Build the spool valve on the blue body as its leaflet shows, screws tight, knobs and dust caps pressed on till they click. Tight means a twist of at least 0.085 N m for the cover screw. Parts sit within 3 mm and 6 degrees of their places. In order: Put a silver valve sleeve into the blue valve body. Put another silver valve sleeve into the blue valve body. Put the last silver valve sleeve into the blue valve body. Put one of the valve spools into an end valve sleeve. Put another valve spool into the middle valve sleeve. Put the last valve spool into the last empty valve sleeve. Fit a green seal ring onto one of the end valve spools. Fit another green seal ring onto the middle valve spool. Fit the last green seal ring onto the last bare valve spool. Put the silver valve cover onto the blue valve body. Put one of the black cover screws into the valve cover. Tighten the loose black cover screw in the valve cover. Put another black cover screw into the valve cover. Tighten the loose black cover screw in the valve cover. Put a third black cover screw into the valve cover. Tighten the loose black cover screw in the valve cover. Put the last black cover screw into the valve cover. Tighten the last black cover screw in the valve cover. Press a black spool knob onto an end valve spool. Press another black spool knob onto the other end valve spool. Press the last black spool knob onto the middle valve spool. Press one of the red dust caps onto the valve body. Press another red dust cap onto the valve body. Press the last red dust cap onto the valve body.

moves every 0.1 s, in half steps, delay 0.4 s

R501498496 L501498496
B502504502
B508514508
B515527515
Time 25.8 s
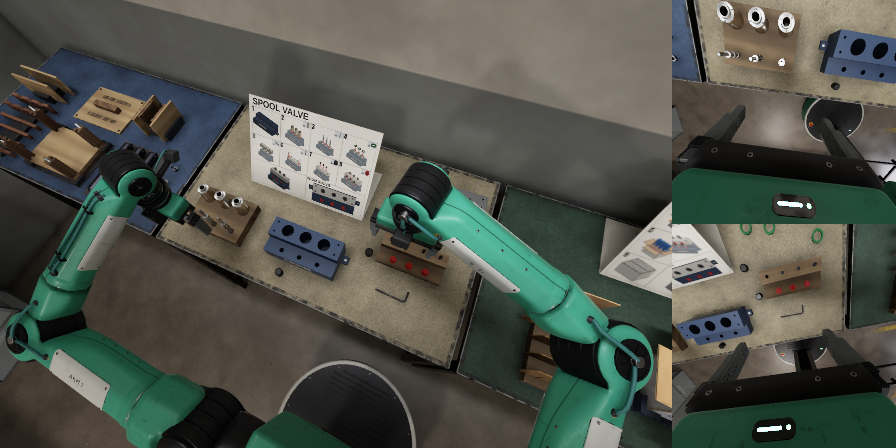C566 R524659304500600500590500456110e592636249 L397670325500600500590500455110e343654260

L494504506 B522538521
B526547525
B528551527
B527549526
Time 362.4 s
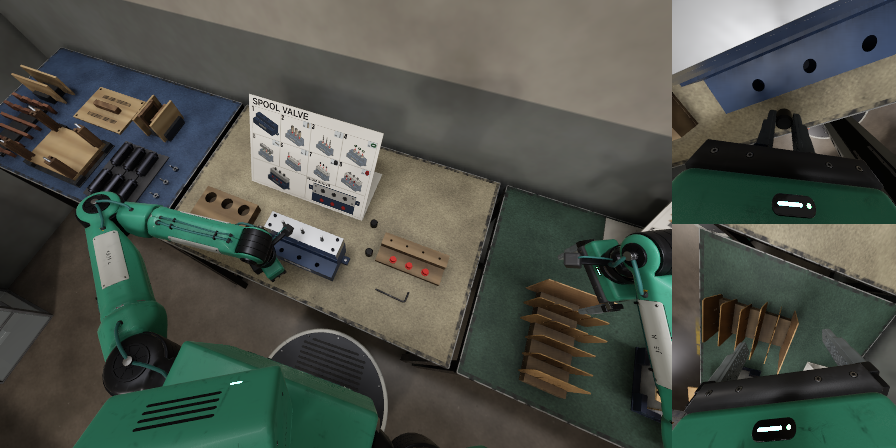C566 R618680285500600500492500600110e621651195 L440726309500600500558500419023e349663327

L572428501500472500500
L569426508500470500500
L566424518500470500500
Re500500506 L563424527501470498500e562454518
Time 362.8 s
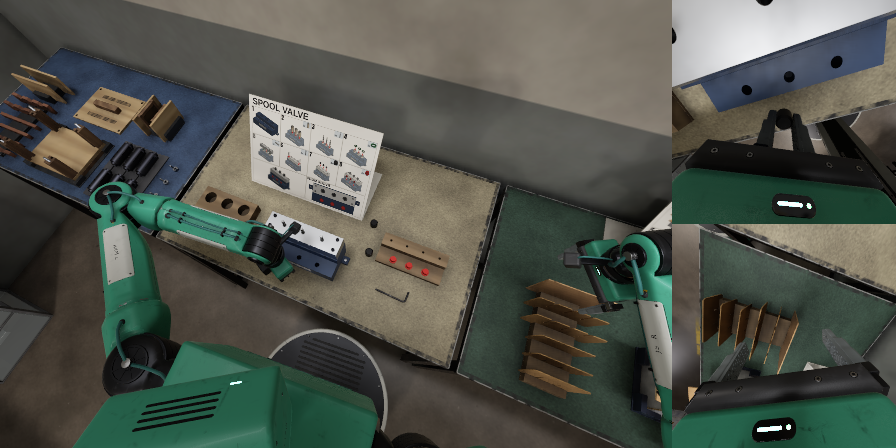C566 R618680285500600500492500600110e621651195 L450717307500600500566500425023e362659334

Re499492502 L557424538501470498500e531472509
L550428544500470500500e543460509
L541442545500476500500e534458506
L532458541502484501500
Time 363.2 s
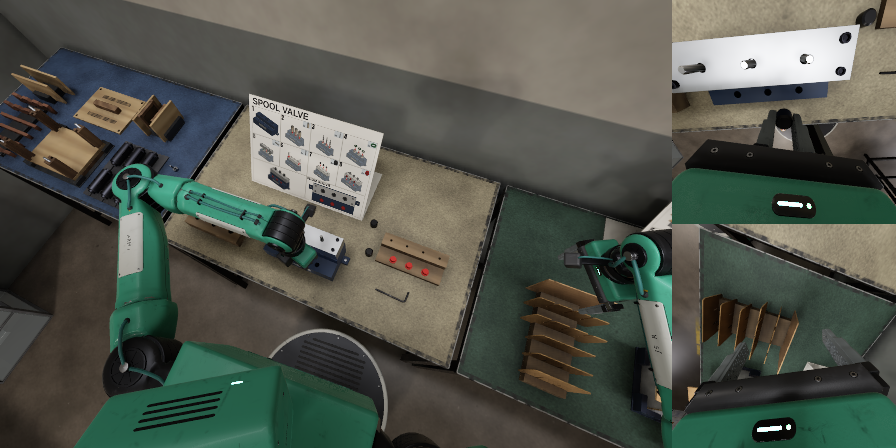C566 R619680285500600500492500600110e621651195 L465701311500600500581500442023e377651340

L518490532500490500500
L509514522
L503522510501498498500
L499516502
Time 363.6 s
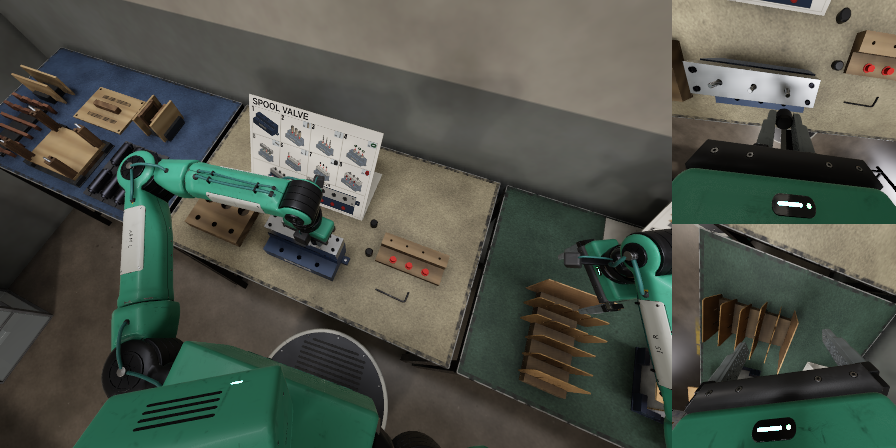C566 R619680285500600500492500600110e621649195 L475689321499600500590501457023e385643341

L497510497
L497506497
hold
hold
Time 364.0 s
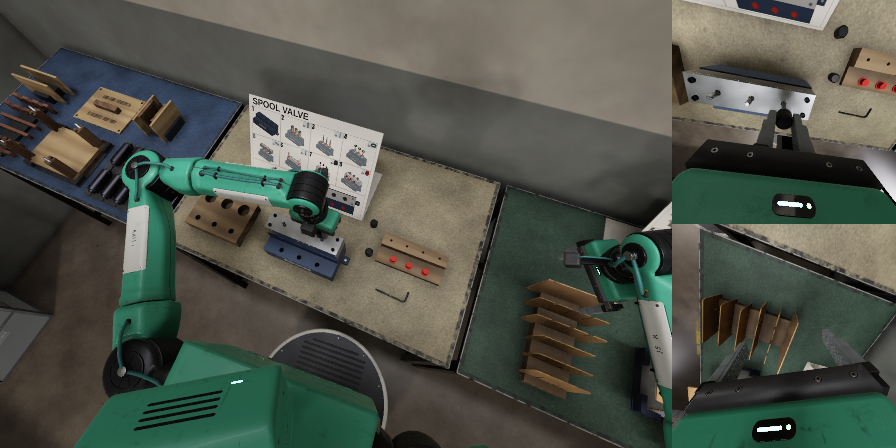C566 R618680285500600500492500600110e621649195 L476692324500600500591500459023e385645342

hold
L496502499
L496506499
L496510499
L498512499
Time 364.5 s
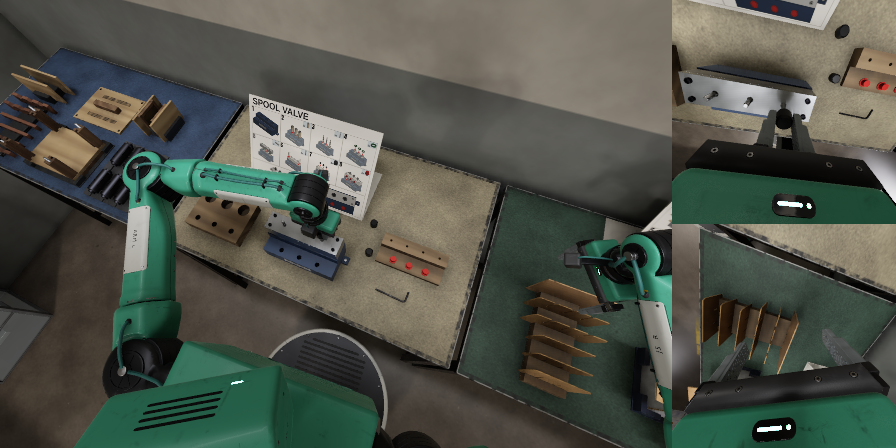C566 R618680285500600500492500600110e621649195 L476693324500600500591500459023e385646342

L498514499
L498516499
L497516497
L497514497
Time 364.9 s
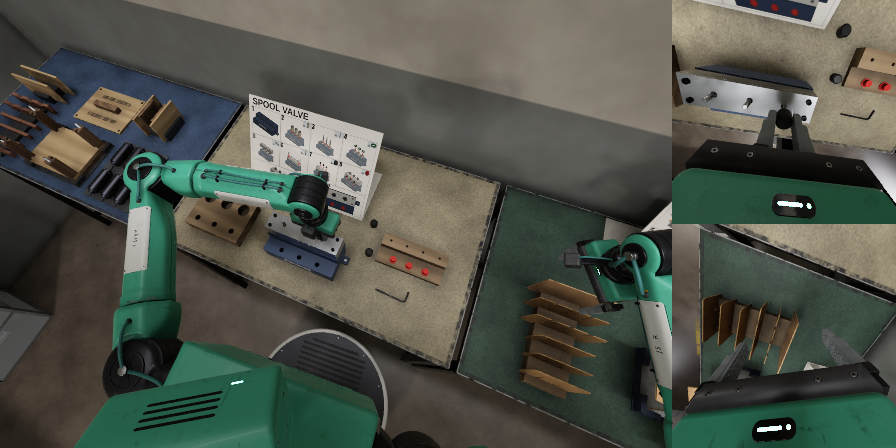C566 R618680285500600500492500600110e621649195 L476695324500600500591500459023e385647342

L496514499
L496514499
L496514499
L496512499
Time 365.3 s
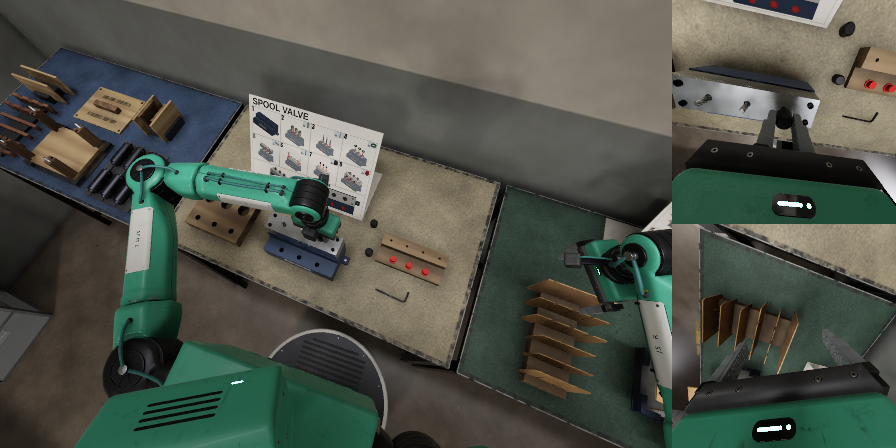C566 R618680285500600500492500600110e621649195 L476699323500600500591500459023e385649342

L496506499
L496500499
hold
L496500499
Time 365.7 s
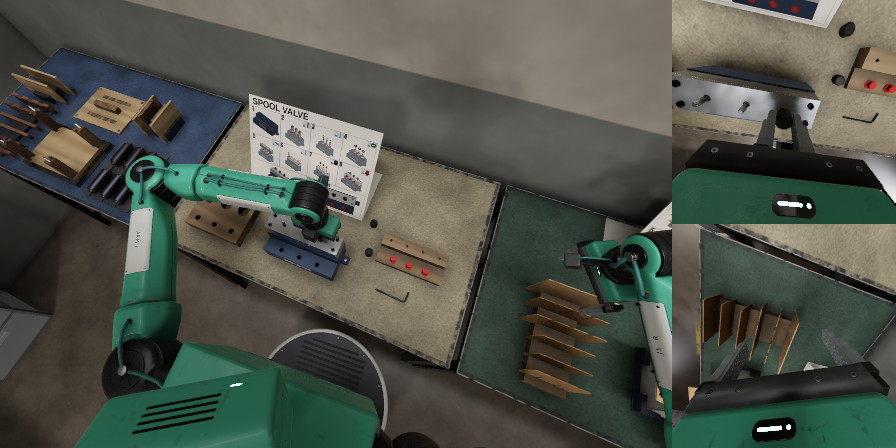C566 R618680284500600500492500600110e621649195 L476699323500600500591500459023e385649342

hold
hold
L496500499502500501515
L496500499502500501511
